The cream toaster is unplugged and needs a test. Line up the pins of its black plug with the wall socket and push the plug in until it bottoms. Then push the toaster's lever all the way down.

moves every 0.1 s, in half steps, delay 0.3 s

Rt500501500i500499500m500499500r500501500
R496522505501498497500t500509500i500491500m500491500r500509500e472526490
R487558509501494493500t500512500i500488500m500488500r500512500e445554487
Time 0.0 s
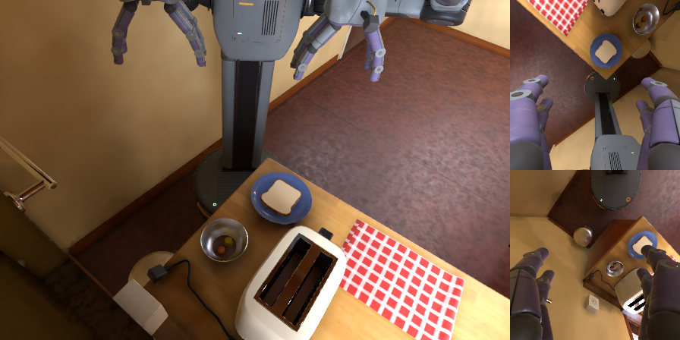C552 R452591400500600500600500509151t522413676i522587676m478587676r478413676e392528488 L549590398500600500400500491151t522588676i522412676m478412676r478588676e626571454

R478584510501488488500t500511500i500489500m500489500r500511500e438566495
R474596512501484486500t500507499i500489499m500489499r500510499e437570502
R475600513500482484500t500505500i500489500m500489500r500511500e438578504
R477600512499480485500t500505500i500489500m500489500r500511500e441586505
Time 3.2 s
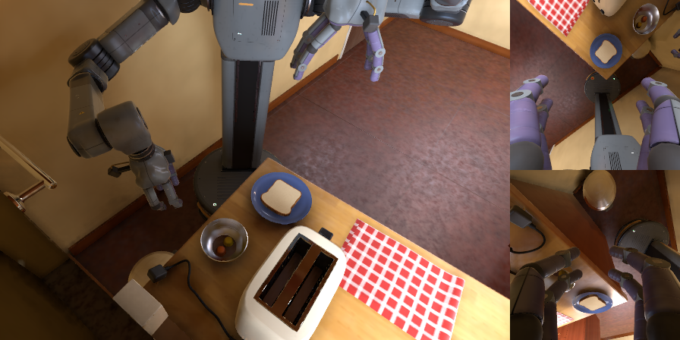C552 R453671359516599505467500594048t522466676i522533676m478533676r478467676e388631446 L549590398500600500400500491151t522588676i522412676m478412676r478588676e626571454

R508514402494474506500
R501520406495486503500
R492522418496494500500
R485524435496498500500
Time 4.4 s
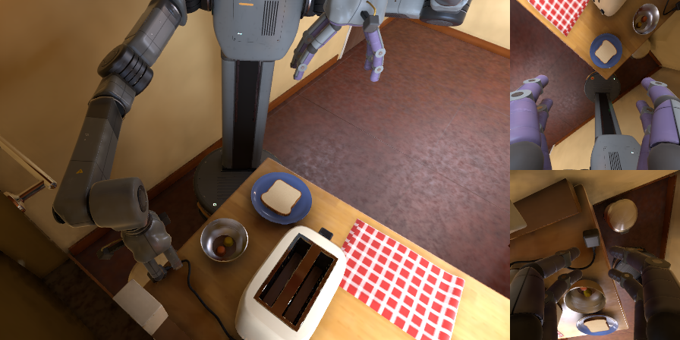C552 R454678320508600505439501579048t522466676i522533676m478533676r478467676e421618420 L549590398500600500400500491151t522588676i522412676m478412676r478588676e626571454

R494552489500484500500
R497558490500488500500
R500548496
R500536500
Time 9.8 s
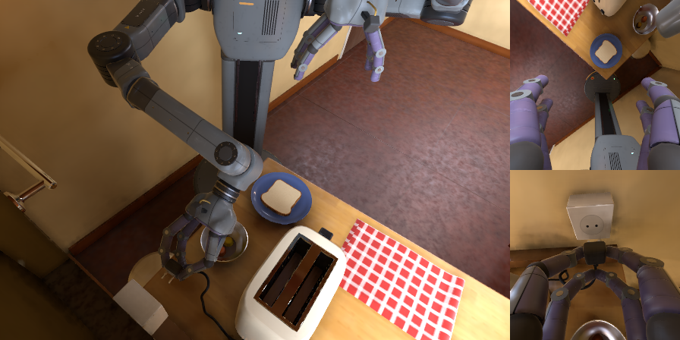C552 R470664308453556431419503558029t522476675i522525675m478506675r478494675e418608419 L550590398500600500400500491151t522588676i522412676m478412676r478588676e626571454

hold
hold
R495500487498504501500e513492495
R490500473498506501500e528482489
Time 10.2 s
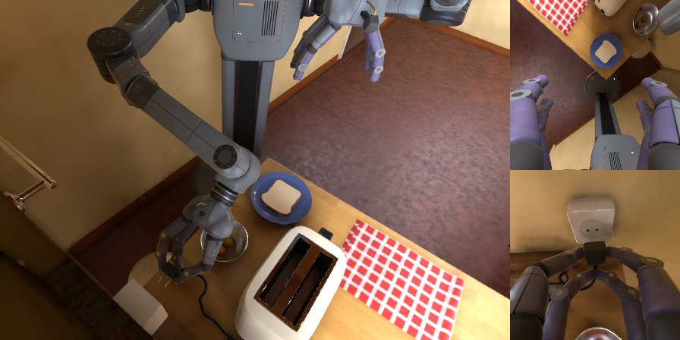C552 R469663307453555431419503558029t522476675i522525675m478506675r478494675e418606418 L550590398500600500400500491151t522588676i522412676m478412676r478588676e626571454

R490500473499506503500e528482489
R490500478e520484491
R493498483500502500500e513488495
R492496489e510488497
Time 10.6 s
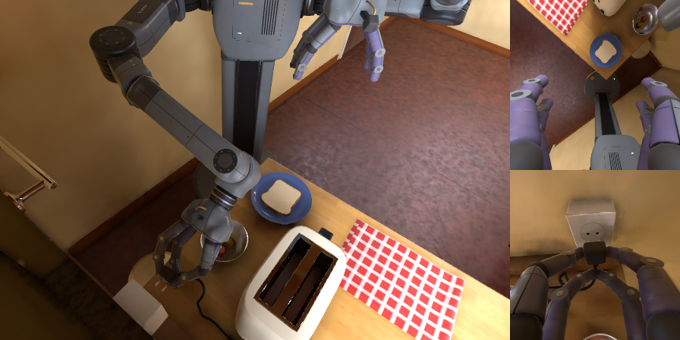C552 R468663304451554432420503560029t522476675i522525675m478506675r478494675e421604417 L549590398500600500400500491151t522588676i522412676m478412676r478588676e626571454

R493500492 Le500500500
R494500494e500502500
Re501496497
hold
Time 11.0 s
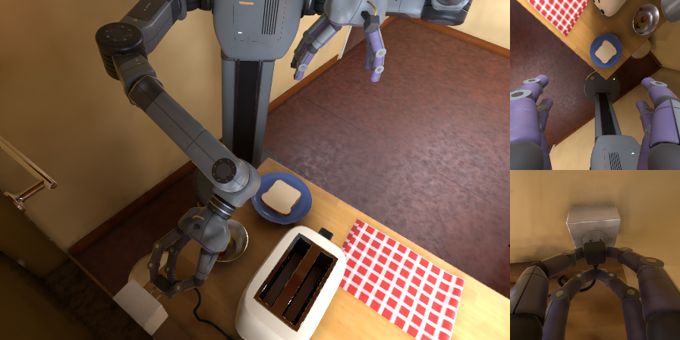C552 R466663300449554433422502562029t522476675i522525675m478506675r478494675e425601416 L550590397500600500400500491151t522588676i522412676m478412676r478588676e627570454

hold
hold
hold
R496500493
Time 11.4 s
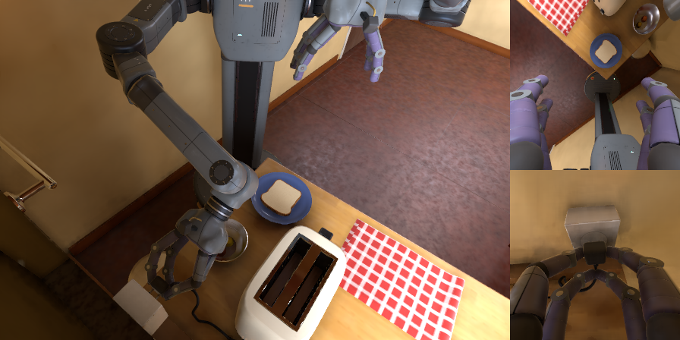C552 R465664299449554433422503562029t522477675i522525675m478506675r478494675e425601416 L550591398500600500400500491151t522588676i522412676m478412676r478588676e626572454

R491500487
R489500483
R486500478
R486500478
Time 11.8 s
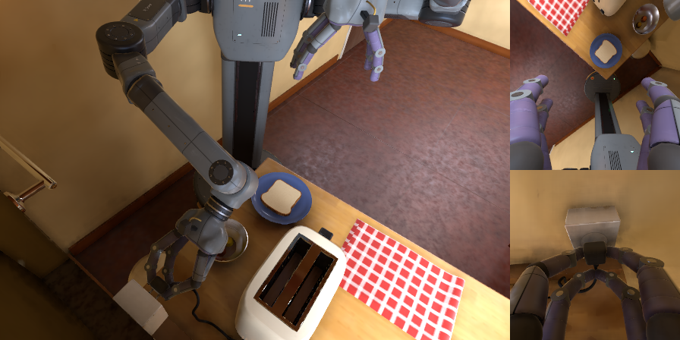C552 R465663299449554433422503562029t522477675i522525675m478506675r478494675e425601416 L549590398500600500400500491151t522588676i522412676m478412676r478588676e626572454

R484498479
R482498476
R481498474
R479498475
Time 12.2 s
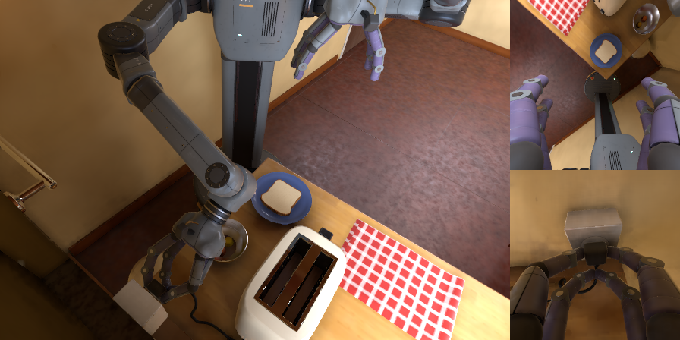C552 R464663297449554433422503562029t522478674i522526675m478506675r478494675e426601415 L550590398500600500400500491151t522588676i522412676m478412676r478588676e626572454

R479498475 L496502493
R479498475
hold
hold
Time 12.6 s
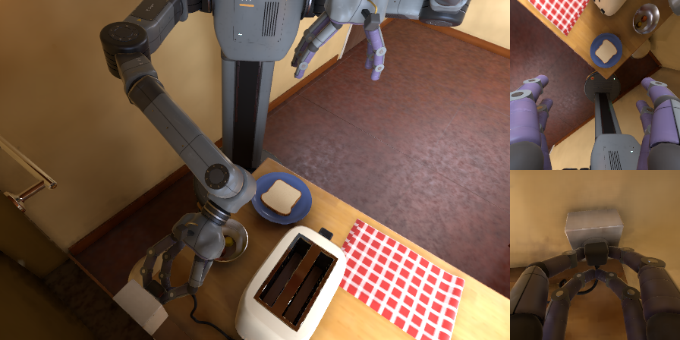C552 R464663296449554433422503562029t521479674i522527675m478506675r478494675e427602415 L550590399500600500400500491151t522588676i522412676m478412676r478588676e626572454

R476498472
R472498470
R469498469
R469498467
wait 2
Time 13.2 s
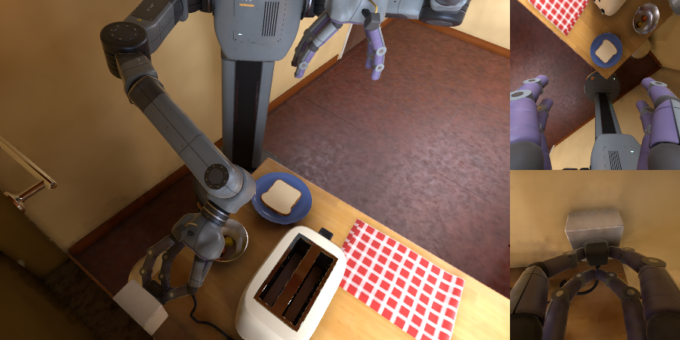C552 R464663296449554433421503562029t521479673i522527675m478506675r478494675e427602415 L550590399500600500400500491151t522588676i522412676m478412676r478588676e626572454

R483498486t501514495i500473491m500476487r500524487
R496498500t500499500i500499501m500499500r500501500
R498498501t500499499i500502500m500501500r500499500
R498498501t500499499i500503500m500502499r500498499
R501500506t500498500i500503500m500503499r500497499
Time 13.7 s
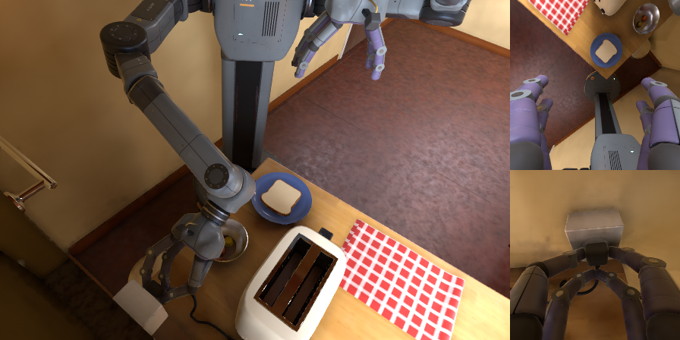C552 R464663296449553432421503562029t521479674i522527675m478506675r478494676e426602415 L550590399500600500400500491151t522588676i522412676m478412676r478588676e626572454

R503502510t500492501i500507500m500511500r500489500 L501498502
R505504509t501486502i500507500m500521500r500479500 L498500501
Rt501490502i500504500m500519500r500480500 L497500499
Rt501497501i500499500m500513500r500487500
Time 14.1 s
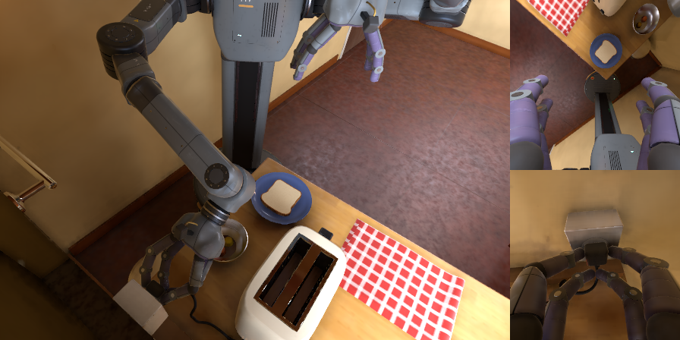C552 R464663297449554433421503562036t521476673i522530675m478509675r478491675e425601415 L550590398500600500400500491151t522588676i522412676m478412676r478588676e626572453

Rt501503500i500495500
R501500502t500505500
hold
Ri500497500m500496500r500504500
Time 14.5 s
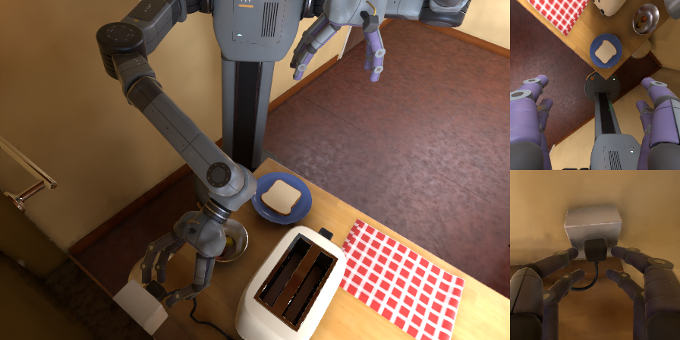C552 R464664298449554433421503562053t522464675i522536675m478529675r478470676e425601416 L549590398500600500400500491151t522588676i522412676m478412676r478588676e626572454

R496500502502494504500t500504500i500496500 L500500500
R495500503501488506500m500496500r500505500
R495498503500490504500t500504500i500496500m500496500r500504500
Rt500504500i500496500m500496500r500504500
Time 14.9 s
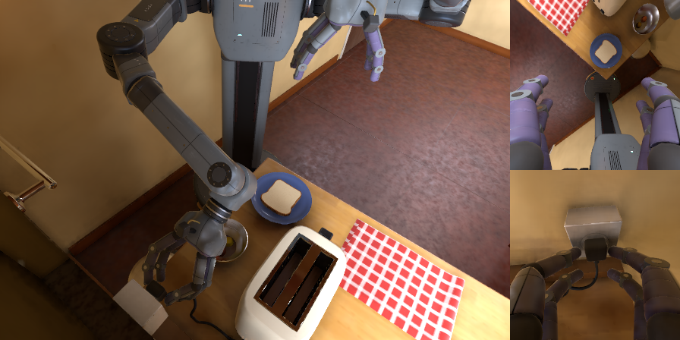C552 R465664298449554433421503562043t522469675i522531675m478531676r478469676e425602416 L549590398500600500400500491151t522588676i522412676m478412676r478588676e626572454

Rm500496500r500504500
Rt500499500i500501500m500496500r500504500
Rm500496500r500504500
Rm500496500r500504500
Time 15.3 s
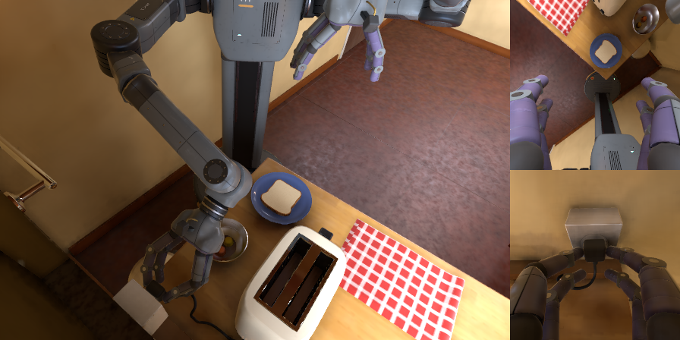C552 R464664298452553430418500557034t522473675i522527676m478525676r478475676e422601416 L549590398500600500400500491151t522588676i522412676m478412676r478588676e626572454

Rm500496500r500504500
Rt500499500m500496500r500504500
Rm500496500r500504500
Rm500496500r500504500
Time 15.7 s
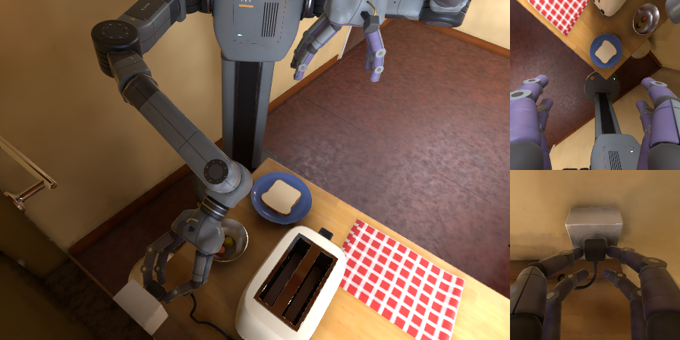C552 R464664298452553430418500557036t522473675i522528676m478521676r478480676e422601416 L550590398500600500400500491151t522588676i522412676m478412676r478588676e626572454

Rm500496500r500504500
Rt500499500m500496500r500505500
Rm500496500r500505500
Rm500496500r500505500
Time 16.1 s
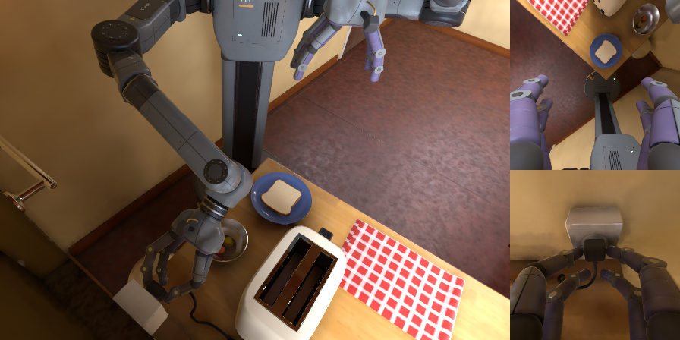C552 R464664298452553430418500557037t522472676i522528676m478516676r478484676e422601416 L550590398500600500400500491151t522588676i522412676m478412676r478588676e626572454

Rm500496500r500505500
Rm500496500r500504500
Rm500496500r500503500
Rt500510497i500485496m500486493r500514493
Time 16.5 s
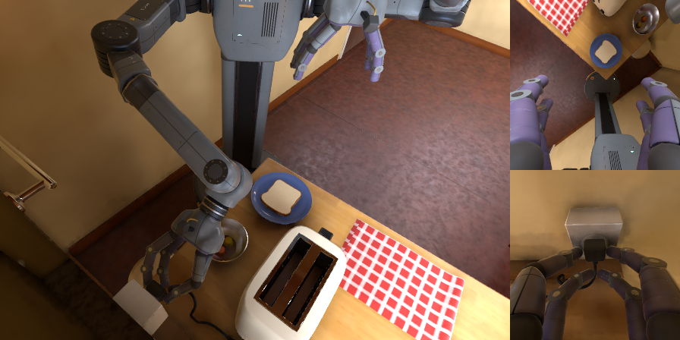C552 R464664298452553430418500557038t522471676i522528676m478511676r478490676e422601416 L549590398500600500400500491151t522588676i522412676m478412676r478588676e626572454

Rt500523492i500468487m500470482r500531481
Rt500531486i500455477m500458470r500543469
hold
Rt500530486i500456477m500458471r500542470
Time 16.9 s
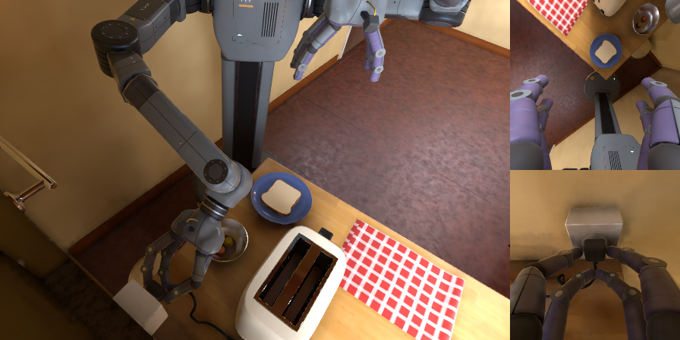C552 R464664298452553430418500557034t522473675i522526675m478508676r478493676e422601416 L549590398500600500400500491151t522588676i522412676m478412676r478588676e626572454

Rt500529487
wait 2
R498500496
R494500489
R490498485
R487500480
R485500476
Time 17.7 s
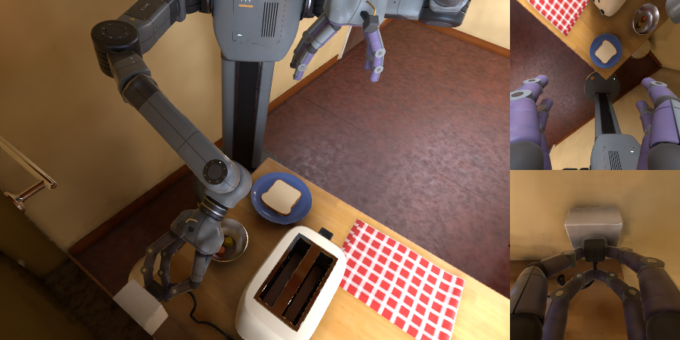C552 R464664298452553430418500557029t522476674i522525675m478507674r478494675e422601416 L549590398500600500400500491151t522588676i522412676m478412676r478588676e626572454

R482500476 L497502495
R482500476
R482498476
hold
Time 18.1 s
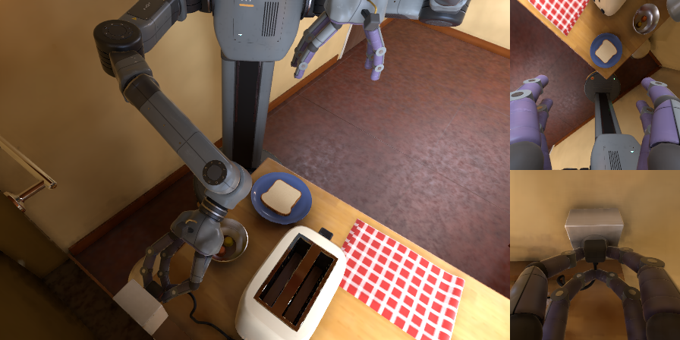C552 R464664297452553430418500557029t521477674i522525675m478507674r478494675e423601416 L550590398500600500400500491151t522588676i522412676m478412676r478588676e626572454

hold
hold
R491498491
R498498501
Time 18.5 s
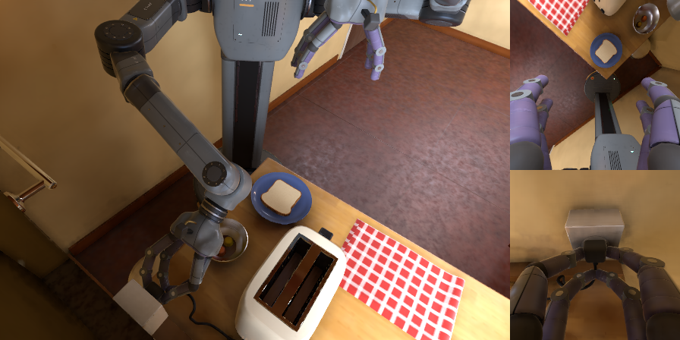C552 R463664297451553430418500557029t521477674i522525674m478507674r478494675e423601416 L550590399500600500400500491151t522588676i522412676m478412676r478588676e626572454

R502498504
R503498505
hold
L501498502
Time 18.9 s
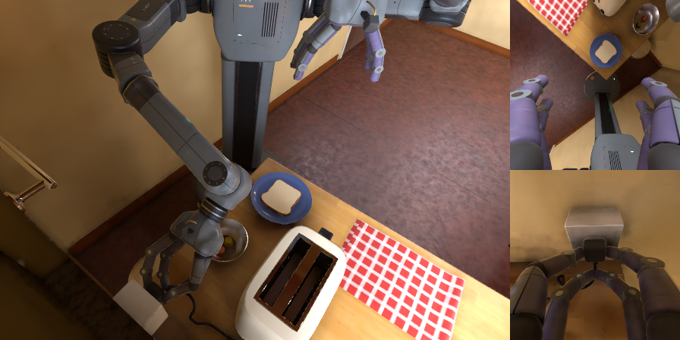C552 R463664297451552430418500557029t522476674i522524674m478507674r478494675e423601416 L549590397500600500400500491151t522588676i522412676m478412676r478588676e626572454

hold
hold
R501498502500500500500t500523490i500466485m500467480r500533479 L505526475496506502500t500496500i500504500m500504500r500496500e509486516
R500498500t500508498i500488497m500488495r500512495 L509552445493512504500t500488500i500512500m500512500r500488500e511480521
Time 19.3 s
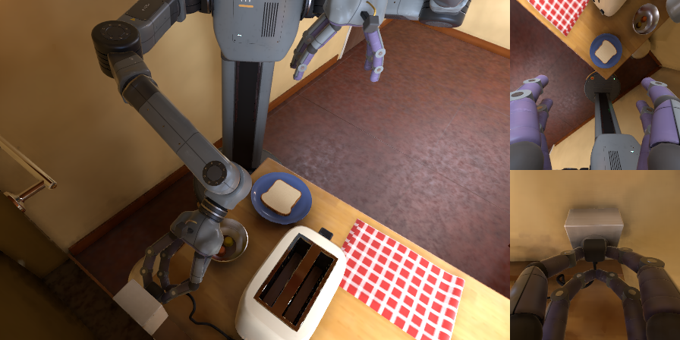C552 R463664297452553430418500557029t522476674i522524674m478507674r478494675e422601416 L549590397500600500400500491151t522588676i522412676m478412676r478588676e626572453

Rt500499500i500501500m500501500r500499500 L515562431489516508500t500488500i500512500m500512500r500488500e512500514
Rt500498500i500502500m500502500r500498500 L515568423485520510500t500491500i500511500m500511500r500489500
R503498505t500497499i500502499m500503499r500498499 L517572422482524510500t500494500i500511500m500511500r500489500
R509496513t500497500i500503500m500503500r500497500 L517572422480528509500t500495500i500511500m500511500r500489500
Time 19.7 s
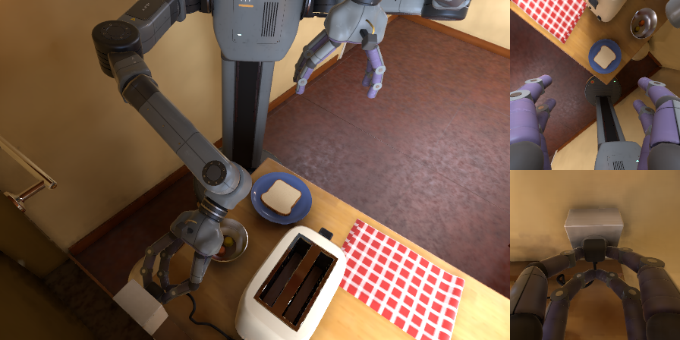C552 R464664297452553430418500557031t522475675i522525675m478507675r478494675e423601416 L550597390498600497400498497139t522579676i522421676m478421676r478579676e627570456

R518492524t500488501i500513501m500520501r500480501 L517570427477528508500t500495500i500511500m500511500r500489500
R523488533i500513501m500524501r500474501 L517568431475528509500t500493500i500511500m500511500r500489500
R527482542t500494501i500508501 L517566434474530507500t500492500i500511500m500511500r500489500
R530478547t500501500i500501500m500510500 L517568434473528505500t500491500i500511500m500511500r500489500
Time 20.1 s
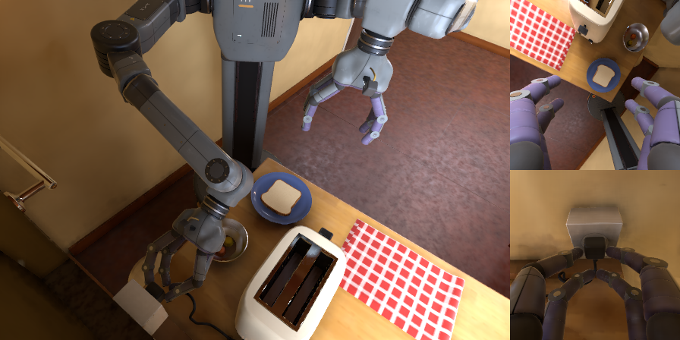C552 R465663299452553430418500557039t522471675i522529675m478512675r478490675e422601416 L554614372489598486402492517116t522570676i522435676m478435676r478565676e630577456

R533474548t500503500i500497500m500504500 L515570435473528505500t500491500i500512500m500512500r500488500
R532474546m500502500r500498500 L511574437473528505500t500491500i500512500m500512500r500488500
R528474539 L508578439472526504500t500491500i500512500m500512500r500488500
R524476532 L504578444476522502500t500491500i500510500m500510500r500490500
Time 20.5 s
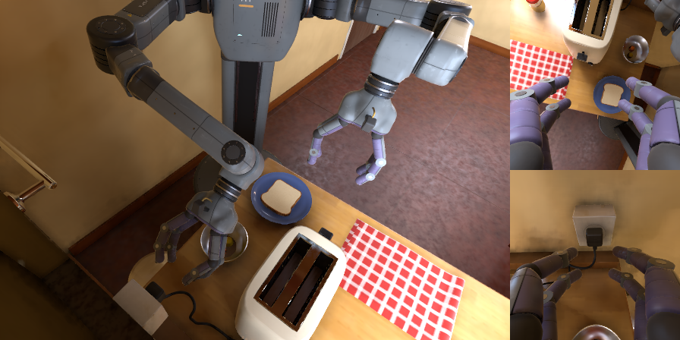C552 R471659309452553430418500557056t522463676i522538676m478534676r478466676e420599417 L557629356480594472408493539092t522560676i522448676m478448676r478552676e633586457

R517482523 L499570455485512501500t500489500i500505500m500505500r500495500
R510490515 L493556470492504502500t500488500i500504500m500504500r500496500
R504494507 L494532485496502500500t500499499
R502496504 L497512495t500493498i500515497m500515497r500485497
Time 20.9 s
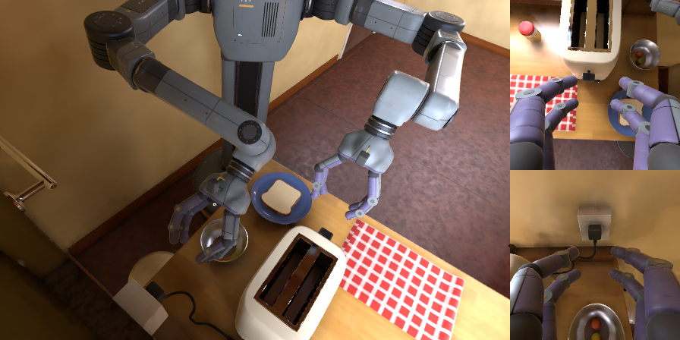C552 R478654317452553430418500557052t522465676i522536676m478535676r478465676e419596417 L558645343472588461417499556067t522548676i522462676m478462676r478538676e634595458

Lt500496500i500501500m500501500r500499500
Lt500492499i500508498m500508498r500492498
Lt500498501i500493501m500493501r500507501
hold
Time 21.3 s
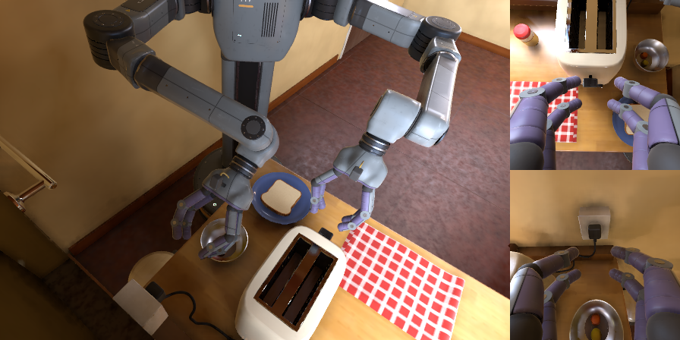C552 R478653319452553430418500557052t522465676i522536676m478535676r478465676e420595417 L557651340472587459418500557049t522539675i522470675m478470675r478530675e633598456

L498502501t500501501i500494501m500494501r500506501
L490510507
L482520512
L481534510
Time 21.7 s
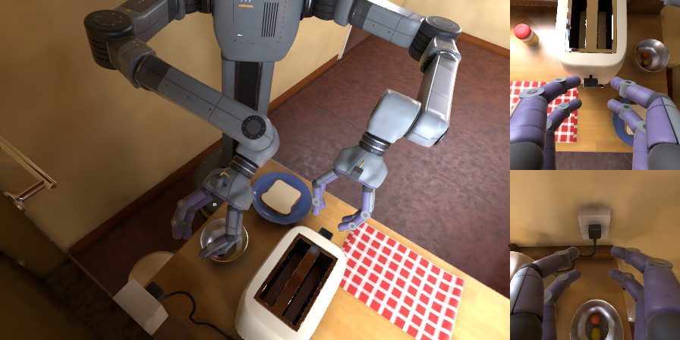C552 R478653319452553430418500557052t522465676i522536676m478535676r478465676e420595417 L557651340472587459418500557050t522535676i522466676m478466676r478534676e633598456

L484542509
L491548505
L497552504
L501556502
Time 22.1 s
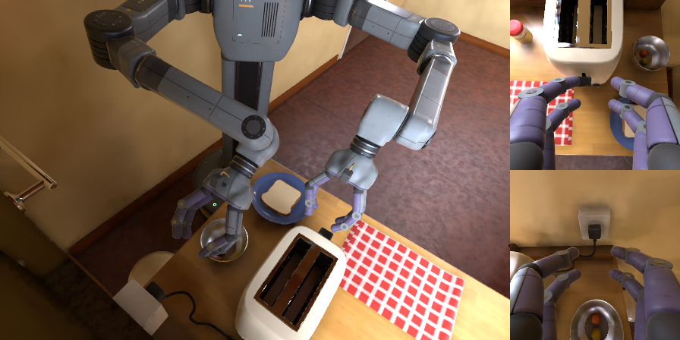C552 R478653319452553430418500557052t522465676i522536676m478535676r478465676e420595417 L553658342472587459418500557051t522535676i522465676m478465676r478535676e633600456

L501558502
L500556500
L500552500e496512497
L500546500e495508496
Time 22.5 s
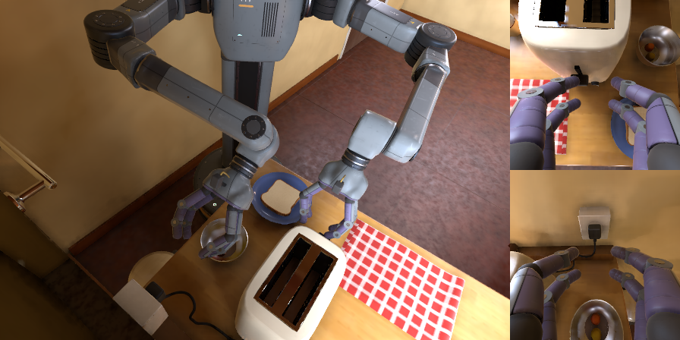C552 R478653319452553430418500557052t522465676i522536676m478535676r478465676e420595417 L553669342472587459418500557052t522535676i522465676m478465676r478535676e632603456

L500536500
L498518501
Li500499501
hold
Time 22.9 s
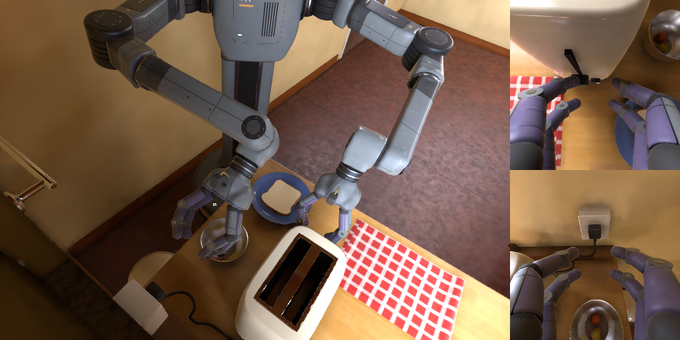C552 R478653319452553430418500557052t522465676i522536676m478535676r478465676e420595417 L553680342472587459418500557051t522535676i522465675m478465676r478535676e632606455

hold
L507472508t500504500i500495501m500495500r500505500
L511436517t500513500i500485501m500487500r500513500
L520414528t500520500i500478500m500480500r500520500
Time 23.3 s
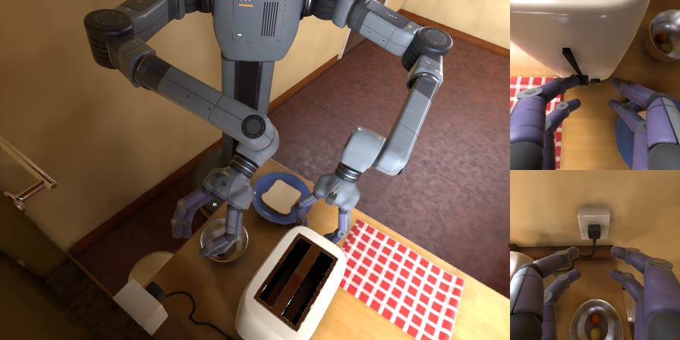C552 R478652319452553430418500557052t522465676i522536676m478535676r478465676e420595417 L553680342472586458418501557052t522535676i522464675m478465676r478535676e632607456

L527418542t500524500i500476500m500476500r500524500
L532428546i500484500
R501500502 L531436545
L527450538
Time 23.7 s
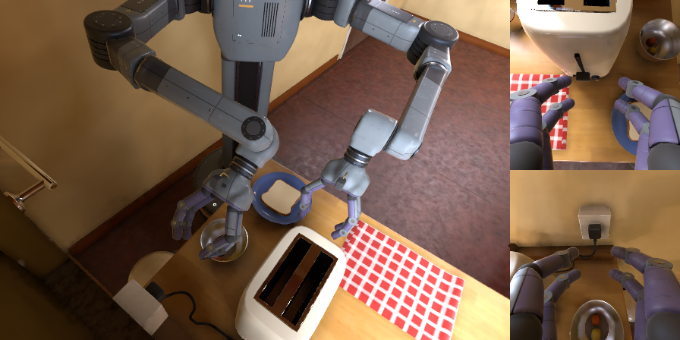C552 R478653319452553430418500557052t522465676i522536676m478535676r478465676e420595417 L556667347472586459418500557086t522552676i522447676m478449676r478551676e635603460

L521462530
L511478517
hold
hold
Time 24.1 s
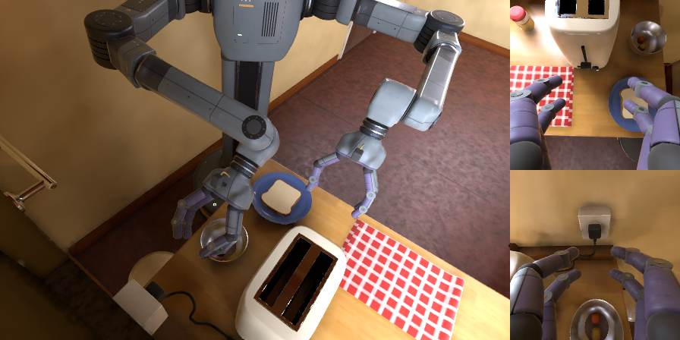C552 R479653319452553430418500557052t522465676i522536676m478535676r478465676e420595417 L562654356472586458418500557110t522564676i522436676m478437676r478563676e642599470

hold
hold
hold
hold
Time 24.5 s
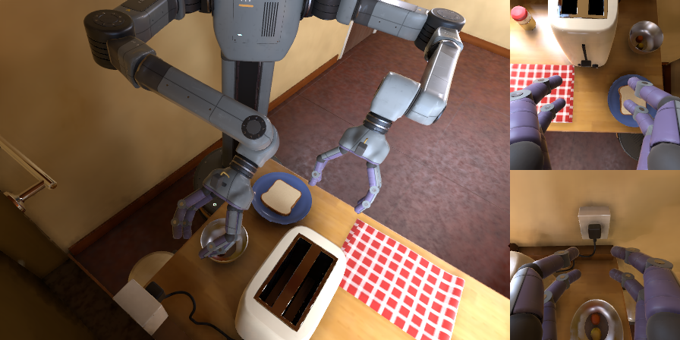C552 R478653319452553430418500557052t522465676i522536676m478535676r478465676e420595417 L563652358472587459418500557110t522564676i522436676m478436676r478564676e643599472

hold
hold
hold
hold
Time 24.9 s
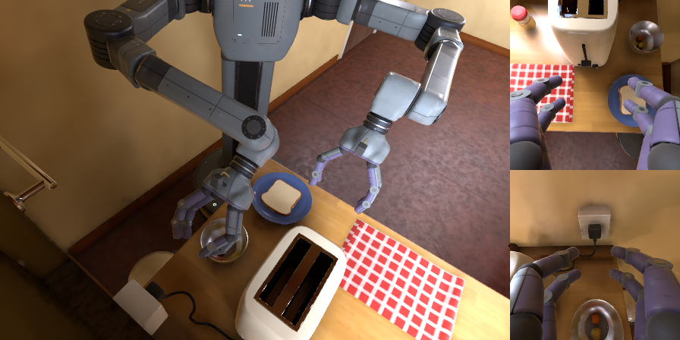C552 R478653319452553430418500557052t522465676i522536676m478535676r478465676e420595417 L563652358472587459418500557110t522564676i522436676m478436676r478564676e643599472

hold
hold
hold
hold
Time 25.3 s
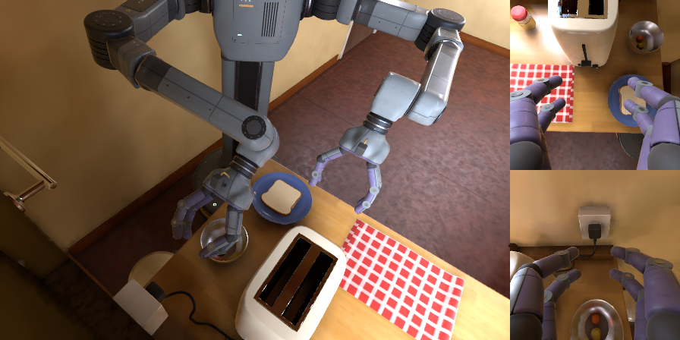C552 R478653319452553430418500557052t522465676i522536676m478535676r478465676e420595417 L563652358472587459418500557110t522564676i522436676m478436676r478564676e643599472

done
